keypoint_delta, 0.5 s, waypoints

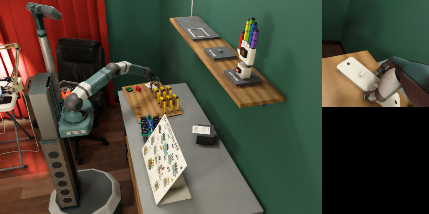R -48 1234 2012, -8 99 9, 75 0 66, 36, tips 16 11 124, 15 81 125, 7 43 69. Base. Camera 1258, 0 58 81, 100 0 0

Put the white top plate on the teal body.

R483501527559500468518500465t499504500i500497500m500500500 B500500500
